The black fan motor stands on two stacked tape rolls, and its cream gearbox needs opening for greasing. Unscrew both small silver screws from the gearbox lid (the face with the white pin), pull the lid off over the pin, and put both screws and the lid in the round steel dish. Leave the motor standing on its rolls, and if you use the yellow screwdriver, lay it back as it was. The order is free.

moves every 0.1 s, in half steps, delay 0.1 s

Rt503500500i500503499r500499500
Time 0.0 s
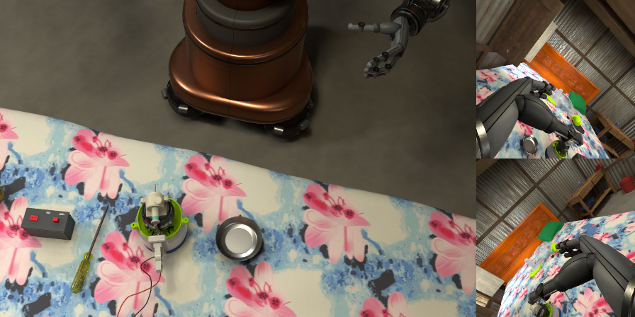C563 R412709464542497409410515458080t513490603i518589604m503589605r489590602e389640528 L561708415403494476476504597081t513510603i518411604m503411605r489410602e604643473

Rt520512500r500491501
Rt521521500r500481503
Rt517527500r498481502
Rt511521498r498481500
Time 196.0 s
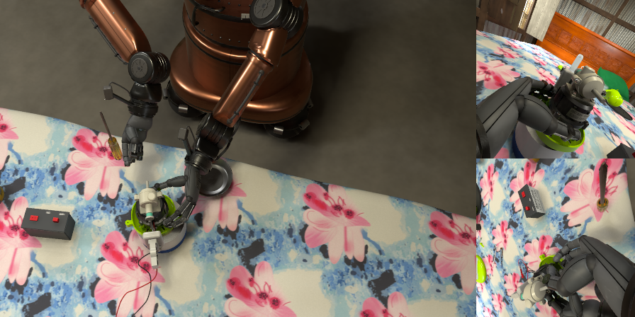C563 R445773385504516401461591513004t515527590i515552592m505537563r491534556e419725490 L460789367413519456455500589076t513505604i517417605m504416605r490416602e525742465

hold
L500496500r498500500
L500494498500500500500
L502494498
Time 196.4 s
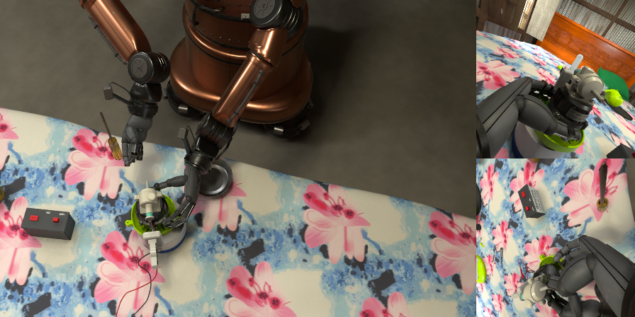C563 R445774385504516401461591513004t515527590i515552592m505537563r491534556e419725490 L460788367413519456455500589076t513505604i517417605m504416605r489416602e525742464

Lr499499500
Lr500499500
Lr501500500
Lt500494500i500505500m500505500r501505500
hold
Li500505500m500505500r500505500
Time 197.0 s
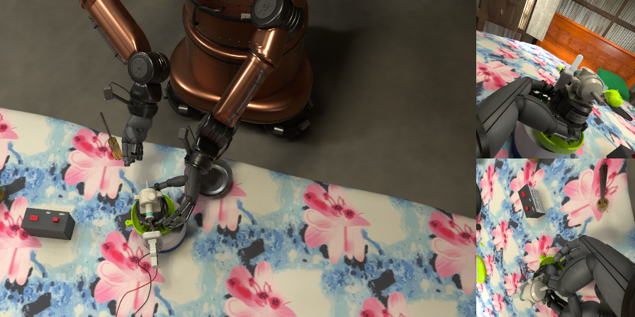C563 R445774385504516401461591513004t515527590i515552592m505537563r491534556e419725490 L460788367413519456455500589074t513504604i517418605m504417605r489417602e525742464

Lt500501500i500505500m500505500r500505500
Lt500501500i500505500m500505500r500505500
Li500501500m500505500r500505500
Lt500489501i500503500m500501500r500504500
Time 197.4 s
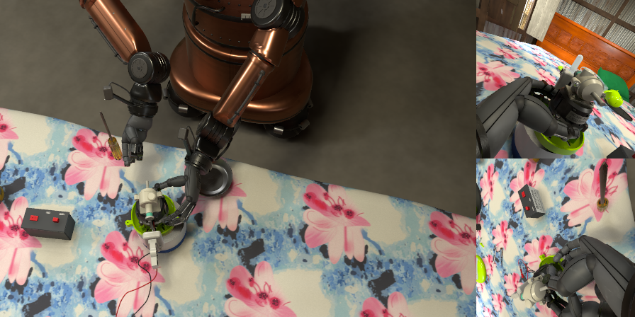C563 R445774385504516401461591513004t515527590i515552592m505537563r491534556e419725490 L460788367413519455455500589066t513503604i518424605m504424605r489425602e525742464

hold
Li500504501m500501500r500502500
Lt500492500m500504500
hold
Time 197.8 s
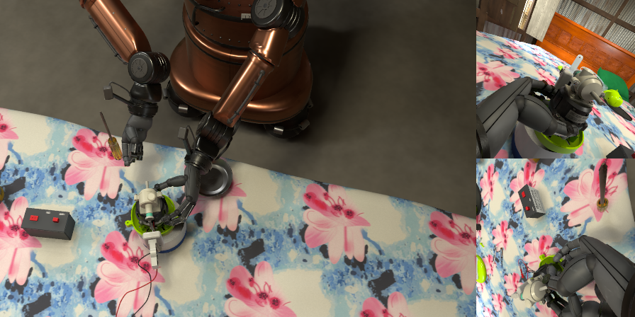C563 R445773385504516401461591513004t515527590i515552592m505537563r491534556e419725490 L460788367413519456455500589063t512499605i518425606m503422605r489428602e525741464

Lt501493500r500501500
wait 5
Lt500496501i500501500m500502500
Lt499500500i499500500m500501500
Lt500502500i500498500m500498500r500498500
Lt500504500i500495500m500495500r500495500
Lt500507500i500491500m500492500r500486500
Li499489499m500494500r500489500
Lt500503500i499493499r500492500
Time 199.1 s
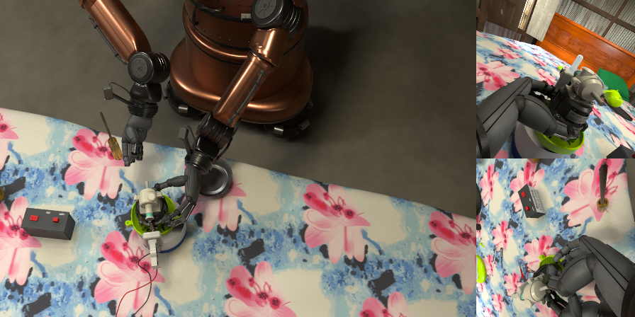C563 R445774385504516401461591513004t515527590i515552592m505537563r491534556e419725490 L460788367413519456455500589072t512504604i518421606m503418605r489423603e525742464

Lt501500500i500498499
hold
Lt500499500
L498498500500496498500
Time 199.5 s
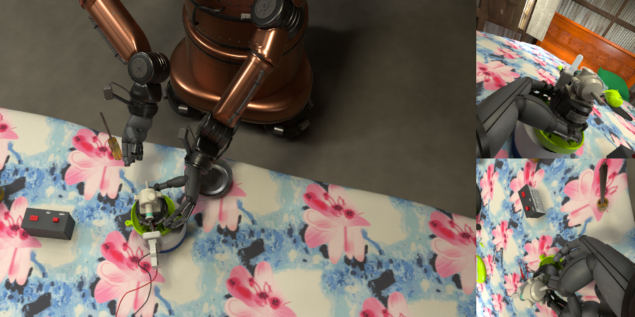C563 R445774385504516401461591513004t515527590i515552592m505537563r491534556e419725490 L460788367413519456455500589079t513507604i518415605m503415605r489415603e525742464

L492496501502492496500
L488496501503488494500
L490496501505486491500
L492498503505490493500
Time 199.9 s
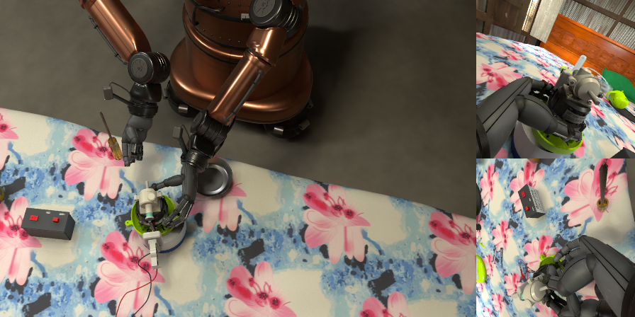C563 R445774385504516401461591513004t515527590i515552592m505537563r491534556e419725490 L459787367416522451450500586078t512506604i518415605m503415605r489415603e524741464

hold
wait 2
Lt500494500i500506500m500505500r500504500
hold
Lt500495500i500506500m500505500r500504500
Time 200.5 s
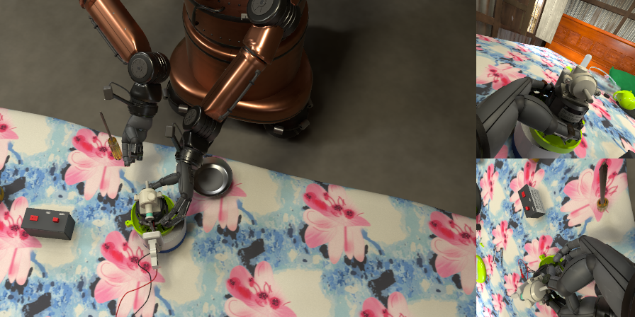C563 R445774385504516401461591513004t515527590i515552592m505537563r491534556e419725490 L458787367419526448446500584073t513503605i518419605m503417605r489417603e523739464

Lt500495500i499506500m500499500r500504500
Lt500494500i499506500m500499500r500504500
Lt500499500i500506500r500504500
Lt500492501m500503500r500505500
Lt501479500i499512501m500507500
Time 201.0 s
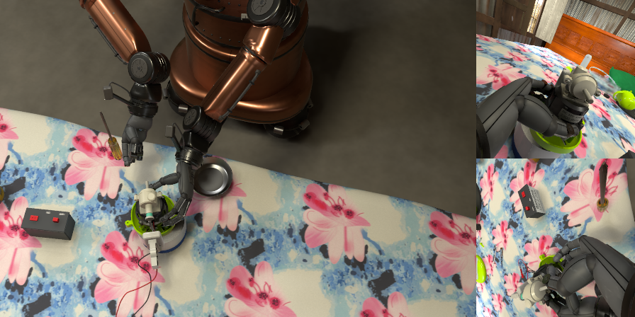C563 R445774385504516401461591513004t515527590i515552592m505537563r491534556e419725490 L458787367419526448446500584067t513500604i518423605m503417605r489423602e523739464

Lt502465496i499519500m500511500
Lt502464494i499521499m500511500
Lt502465494i499522498m500512500
Li499523498
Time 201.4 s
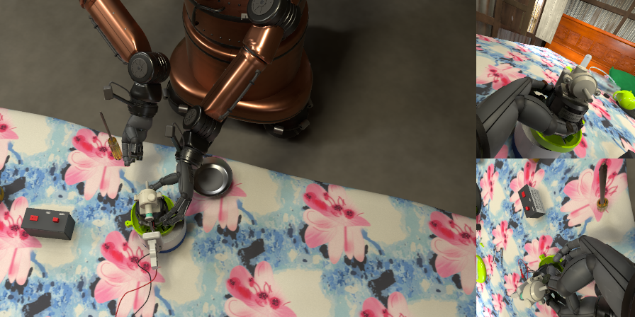C563 R445773385504516401461591513004t515527590i515552592m505537563r491534556e419725490 L458787367419526448446500584063t513496605i518423605m503418605r489426602e523739464

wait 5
L502498500
L506498497
L510498495
L514498495
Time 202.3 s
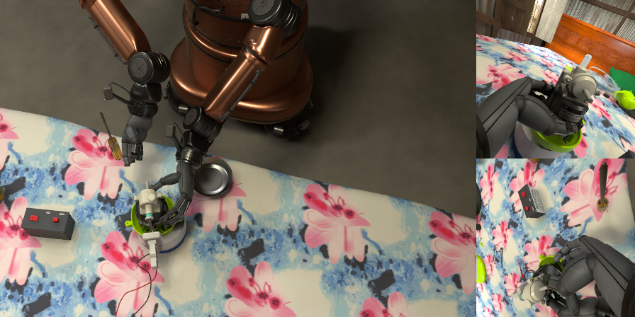C563 R445774385504516401461591513004t515527590i515552592m505537563r491534556e419725490 L458787367419526448446500584063t512496605i518424605m503418605r489426602e524739463

L512498497
L508500499
L504500500
hold
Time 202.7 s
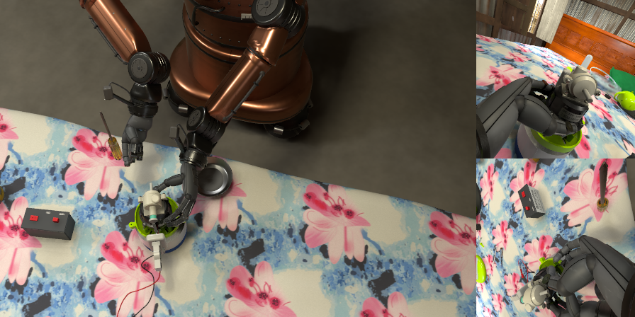C563 R445774385504516401461591513004t515527590i515552592m505537563r491534556e419725490 L460787366419526448446500584062t512496605i518424605m503418605r489426602e526739462

hold
hold
R505502488492492499500
R510504477486484497500
R512506473482482498500
